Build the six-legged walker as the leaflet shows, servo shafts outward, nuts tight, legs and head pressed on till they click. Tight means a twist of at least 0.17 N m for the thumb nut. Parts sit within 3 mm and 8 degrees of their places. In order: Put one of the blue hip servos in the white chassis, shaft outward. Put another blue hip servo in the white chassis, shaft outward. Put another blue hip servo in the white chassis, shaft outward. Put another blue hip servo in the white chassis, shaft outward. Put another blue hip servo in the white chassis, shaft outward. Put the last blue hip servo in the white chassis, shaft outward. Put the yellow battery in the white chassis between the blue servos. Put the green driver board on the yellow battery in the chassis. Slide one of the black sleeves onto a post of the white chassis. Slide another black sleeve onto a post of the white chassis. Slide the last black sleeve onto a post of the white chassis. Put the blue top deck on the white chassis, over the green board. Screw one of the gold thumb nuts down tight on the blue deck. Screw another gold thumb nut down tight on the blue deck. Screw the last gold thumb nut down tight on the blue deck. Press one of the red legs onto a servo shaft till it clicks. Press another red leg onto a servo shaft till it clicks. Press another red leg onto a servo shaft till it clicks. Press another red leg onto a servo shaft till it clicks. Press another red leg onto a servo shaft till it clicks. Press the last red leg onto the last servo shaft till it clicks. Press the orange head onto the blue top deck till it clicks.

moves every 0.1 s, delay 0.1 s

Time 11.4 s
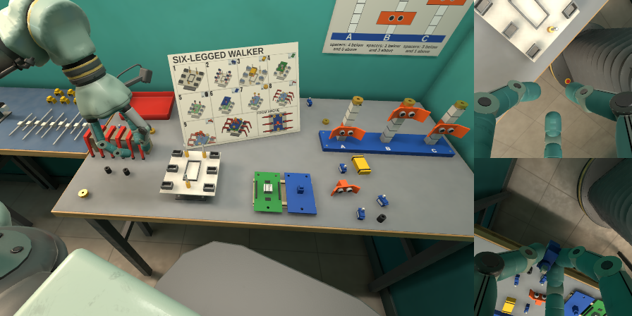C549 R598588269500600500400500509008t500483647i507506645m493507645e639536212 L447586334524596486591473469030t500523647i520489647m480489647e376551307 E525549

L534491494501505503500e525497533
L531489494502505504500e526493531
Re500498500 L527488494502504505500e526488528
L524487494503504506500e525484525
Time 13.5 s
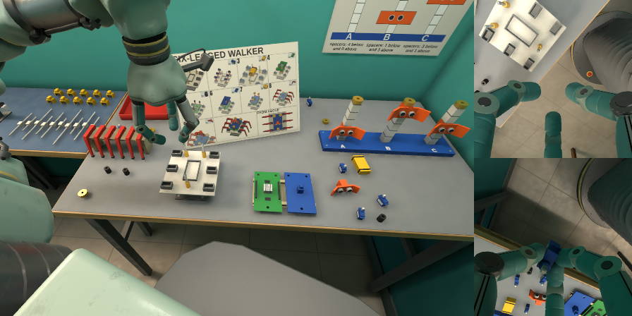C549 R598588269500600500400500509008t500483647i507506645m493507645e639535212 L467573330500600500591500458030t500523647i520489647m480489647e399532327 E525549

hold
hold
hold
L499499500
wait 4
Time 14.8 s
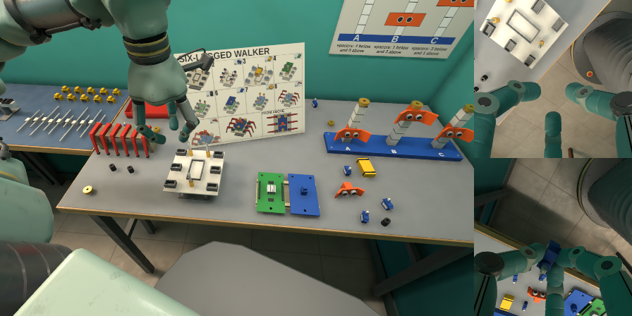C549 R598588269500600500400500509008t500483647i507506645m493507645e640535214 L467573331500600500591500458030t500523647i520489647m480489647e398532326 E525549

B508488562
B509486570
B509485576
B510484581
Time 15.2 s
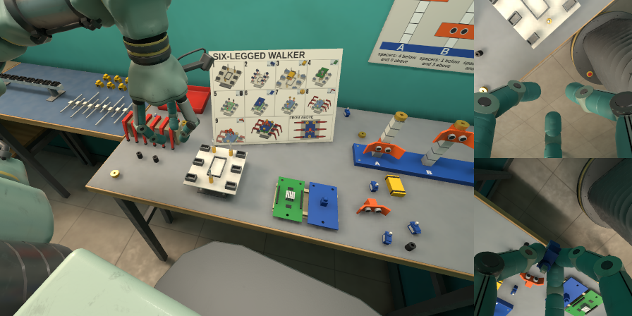C549 R598588269500600500400500509008t500483647i507506645m493507645e640535216 L467573331500600500591500458030t500523647i520489647m480489647e397532325 E525549

L499499498 B510484583
B510484582
B510485579
B510485574
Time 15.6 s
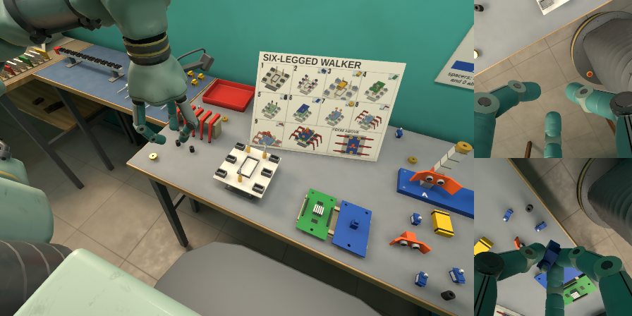C549 R598588269500600500400500509008t500483647i507506645m493507645e640535216 L467573331500600500591500458030t500523647i520489647m480489647e397532325 E525549

B508487567
B507489558
B506491547
B504492536
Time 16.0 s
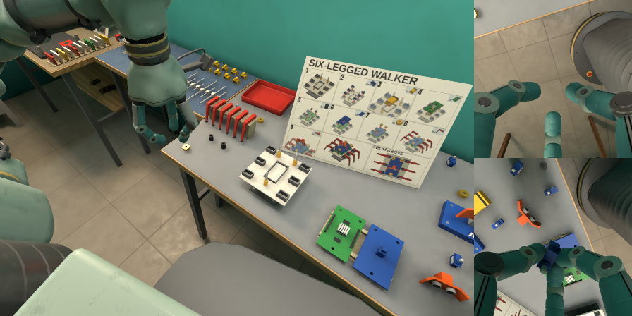C549 R598588269500600500400500509008t500483647i507506645m493507645e639535214 L467573330500600500591500458030t500523647i520489647m480489647e398532326 E525549

B502495523
B501498511
R499498499501500500500 B500498508
B499496516
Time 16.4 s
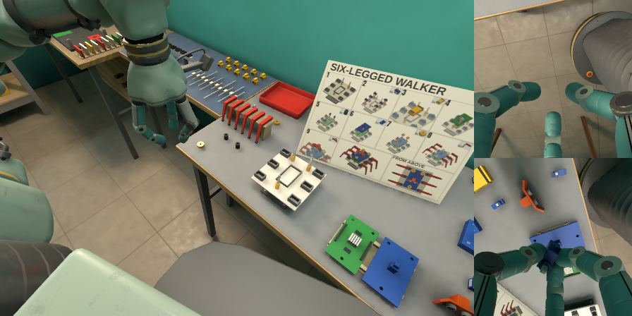C549 R598588269500600500400500509008t500483647i507506645m493507645e639535212 L467573330500600500591500458030t500523647i520489647m480489647e399532327 E525549

B499493530
B498491542
B498488553
B498486563
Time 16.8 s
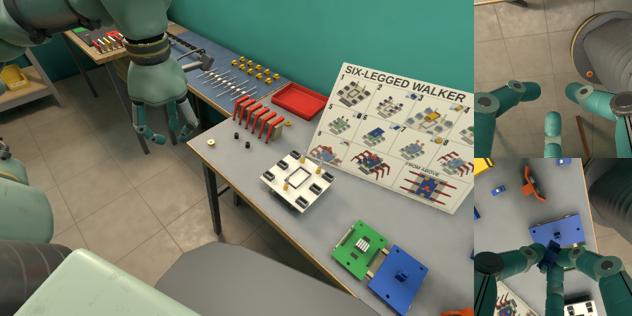C549 R598588269500600500400500509008t500483647i507506645m493507645e640535214 L467574330500600500591500458030t500523647i520489647m480489647e398532325 E525549

R500499498 B498484571
B497483577
B497482580
B497482582
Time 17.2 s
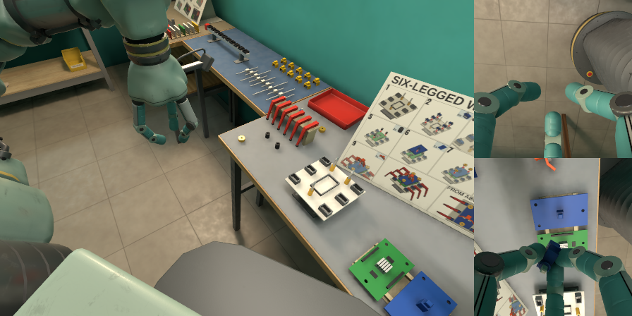C549 R598588269500600500400500509008t500483647i507506645m493507645e640535215 L467573331500600500591500458030t500523647i520489647m480489647e397532324 E525549

B497482582
Ri493494495m505493496 B497482579
B498483574
Rm506494496 B498485567
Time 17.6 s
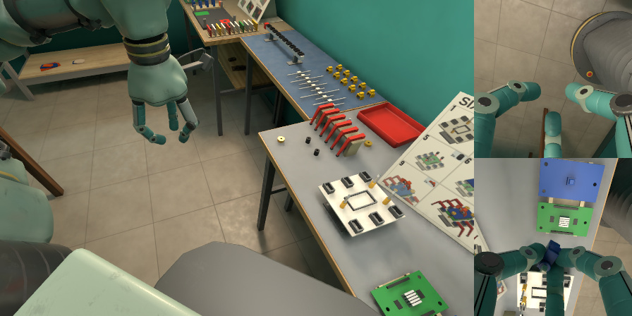C549 R598588269500600500400500509008t500483647i507507645m493506645e640535215 L467573331500600500591500458030t500523647i520489647m480489647e397532325 E525549

B498487558
B498489548
B499492537
B499495524
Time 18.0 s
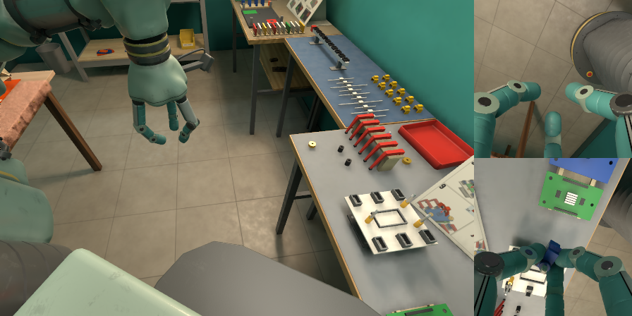C549 R598588269500600500400500509008t500483647i507507645m493507645e639535213 L467573331500600500591500458030t500523647i520489647m480489647e398532326 E525549

B499498511
hold
hold
hold
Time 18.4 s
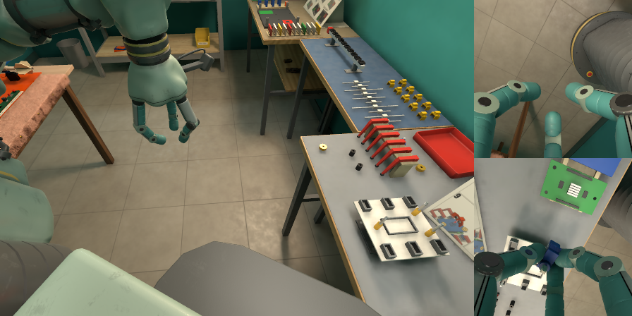C549 R598588269500600500400500509008t500483647i507507645m493507645e639535211 L467573331500600500591500458030t500523647i520489647m480489647e399532328 E525549

hold
E499500
E487498
E462494
Ri495494496 E429490
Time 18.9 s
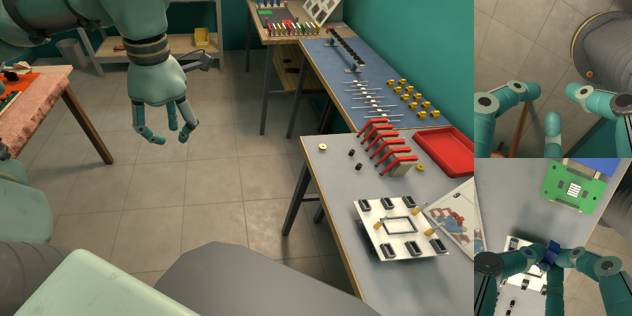C549 R597588271500600500400500506008t500483647i507507645m493507645e639535214 L465574330500600500591500460030t500523647i520489647m480489647e397532325 E523548

E396485
E368481
E350478
E343477
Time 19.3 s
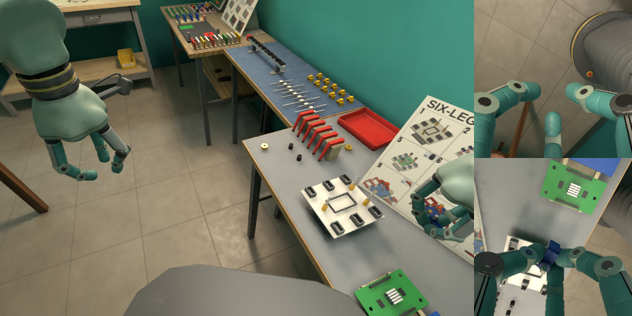C545 R571590307500600500406500465008t500483647i507507645m493507645e632537272 L426575306500600500600500500030t500523647i520489647m480489647e366533275 E499545

E348478
E364480
E391484
E425489
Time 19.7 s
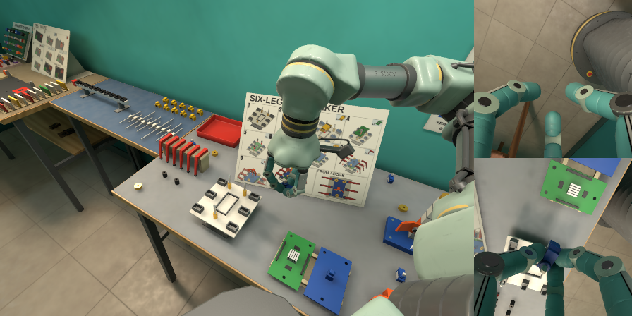C540 R511592333500600500444500417008t500483647i507507645m493507645e580539340 L392577249500600500581500558030t500523647i520489647m480489647e362536188 E464540

hold
hold
hold
hold
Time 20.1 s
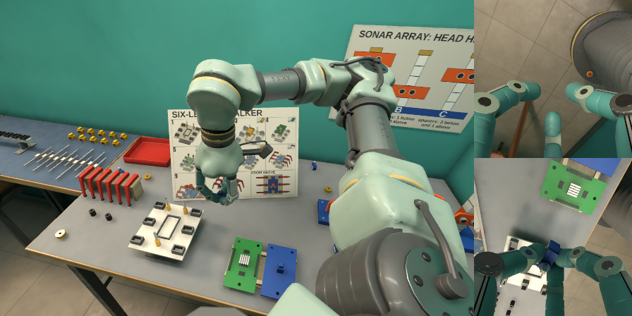C539 R489593333500600500461500408008t500483647i507507645m493507645e556540354 L390578227500600500568500573030t500523647i520489647m480489647e372536162 E453538

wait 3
R497495500
R492493501501499500500
R477497504501498500500
R461505508502496499500
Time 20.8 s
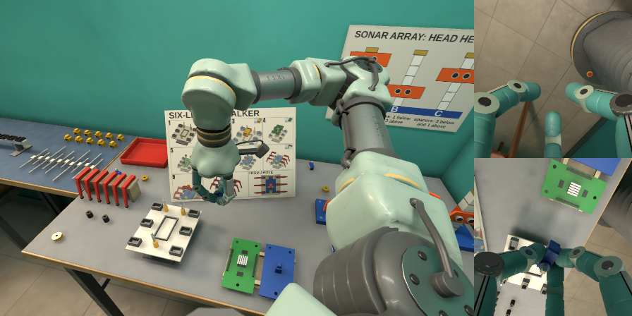C539 R487592333500600501462500408008t500483647i507507645m493507645e553539354 L390578227500600500568500573030t500523647i520489647m480489647e372536161 E453538

R445515511503495499500
R437522513503495499500
R433525513504494499500
R432527513503494499500
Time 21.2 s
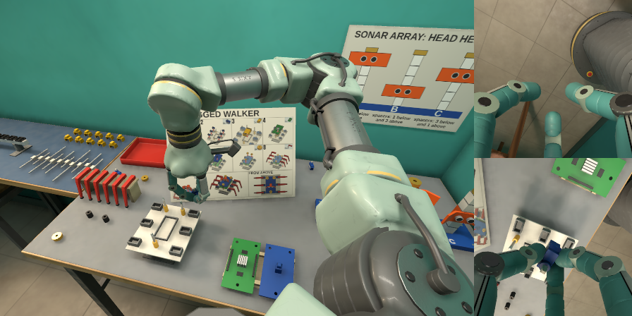C539 R470597337501600503466503406008t500483647i507507645m493507645e534539357 L390578227500600500568500573030t500523647i520489647m480489647e372536161 E453538

R432528513504494500500
R434528513504494500500
R441528512504495500500
R450526511503495500500
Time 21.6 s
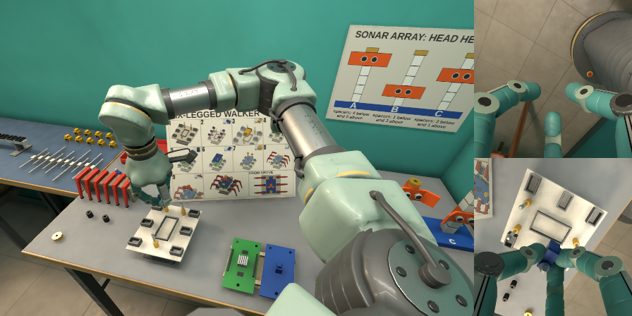C539 R448606342502600507473507404008t500483647i507507645m493507645e512543355 L390578227500600500568500573030t500523647i520489647m480489647e372536161 E453538

R466522507
R481517504
R493510502
hold
